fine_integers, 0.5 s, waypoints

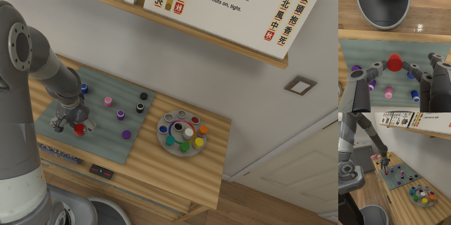R 420 139 111, 0 0 -100, 1 100 0, 36, tips 0 -31 175, 30 96 176, 0 28 177, -30 95 176. Base. Camera 85 -201 926, 57 1 -82, 29 -94 19
41997,13926,11111,139,31410,-26,3556,0,-3063,17526,3034,9564,17613,0,2823,17738,-3034,9502,17571,0,0,0

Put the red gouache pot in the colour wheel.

52280,-2231,12231,-328,31408,-34,2057,0,-1737,17137,3034,9552,17622,0,829,17127,-3034,9525,17535,-1,0,3
